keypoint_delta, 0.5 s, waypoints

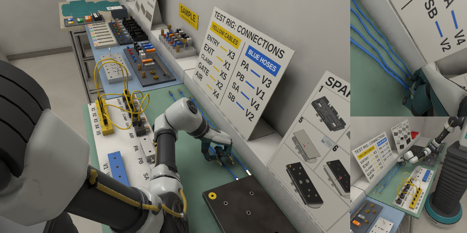R 137 612 515, 13 94 -31, 93 -1 37, 0, tips 18 35 107, 19 57 109, 7 43 69, -10 40 62, -21 40 56. Base. Camera 1480, 0 64 77, 100 0 0

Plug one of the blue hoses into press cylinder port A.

R499482500506500501497500498t502523483i505479484m500501495r500501496l500501497 B500500500
